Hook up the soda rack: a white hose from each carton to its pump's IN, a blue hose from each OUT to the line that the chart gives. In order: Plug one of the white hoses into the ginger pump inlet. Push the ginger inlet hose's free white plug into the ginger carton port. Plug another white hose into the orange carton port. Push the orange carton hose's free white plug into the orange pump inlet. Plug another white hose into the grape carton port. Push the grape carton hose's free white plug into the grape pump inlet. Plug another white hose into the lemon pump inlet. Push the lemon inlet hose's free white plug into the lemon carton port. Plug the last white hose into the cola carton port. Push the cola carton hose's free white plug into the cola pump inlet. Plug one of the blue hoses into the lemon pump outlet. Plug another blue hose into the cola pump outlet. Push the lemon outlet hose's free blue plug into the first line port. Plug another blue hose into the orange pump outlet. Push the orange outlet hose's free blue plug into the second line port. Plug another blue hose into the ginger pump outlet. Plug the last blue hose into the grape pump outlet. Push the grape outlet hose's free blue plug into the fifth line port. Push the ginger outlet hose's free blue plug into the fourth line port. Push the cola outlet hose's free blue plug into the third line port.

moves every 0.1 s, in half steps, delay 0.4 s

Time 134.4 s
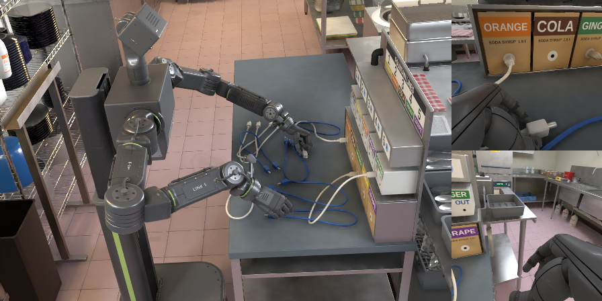C534 R519743536538582544576500435017t512518605i513560605m506537562r492534555l482533550e421698492 L550793675506577436401500490007t512475605i513448606m505463562r492466556l483468550e459735729

Lt506461477i508536475m500500497r500500498l501500498
Li508537474r500500498
Lm500500497r500500498l501500498
hold
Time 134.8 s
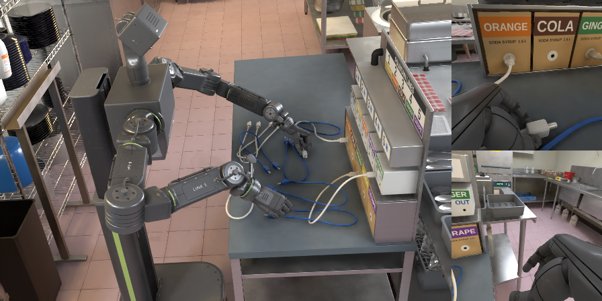C534 R519743536538582544576500435017t512518605i513560605m506537562r492534555l482533550e421698492 L550793675506577436401500490004t512473604i514451605m505463559r492466553l482468549e459735729

Li509538473m500500498r500500498l500500498
Lm500500498r500500498l500500498
L498490500
L496474500
L498452500m500499499r500499499l500499499
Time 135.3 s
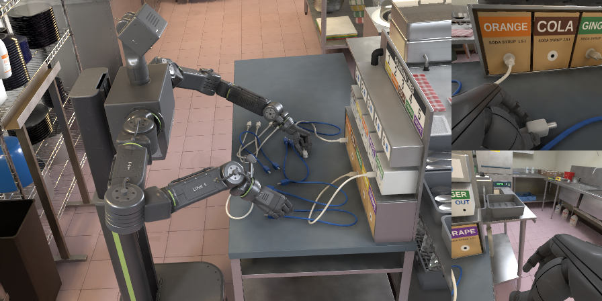C534 R519743536538582544576500435017t512518605i513560605m506537562r492534555l482533550e421698492 L550793675506577436401500490003t512472604i514450605m506463556r492466551l483467546e459735729

L500432496498498500500
L501422490496494502500
L502424484494488505500
L505434473491480509500r499499499l500499499
